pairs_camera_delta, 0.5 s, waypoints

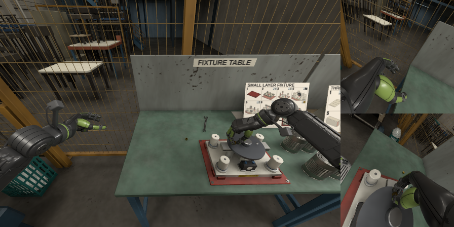R 303 129 568, 1 80 60, -95 -17 25, 5, tips 15 38 124, 24 58 125, 7 58 125, -10 40 63, -21 40 56. L -304 39 535, 61 14 78, 67 44 -60, 63, tips 15 -8 124, 24 -86 126, 6 -86 125, -10 -40 66, -21 -39 59. Base. Camera 583, 0 -80 -60

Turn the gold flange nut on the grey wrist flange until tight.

R: position x=-2 y=+0 z=-1 rotation rx=+0.6 ry=+43.4 rz=+32.5 grip=-5 thumb thumb_x=+1 thumb_y=+16 thumb_z=-7 index index_x=-2 index_y=-8 index_z=-3 middle middle_x=+0 middle_y=-7 middle_z=-3 ring ring_x=+0 ring_y=+1 ring_z=-5 little little_x=+0 little_y=+1 little_z=-3 | L: position x=+0 y=+0 z=-1 rotation rx=+0.0 ry=+0.0 rz=-0.1 grip=+1 thumb thumb_x=+0 thumb_y=+0 thumb_z=+0 index index_x=+0 index_y=+0 index_z=+0 middle middle_x=+0 middle_y=+1 middle_z=+0 ring ring_x=+0 ring_y=+0 ring_z=+0 little little_x=+0 little_y=+0 little_z=+0 | base forward=+0 left=+0 turn_left=+0.0
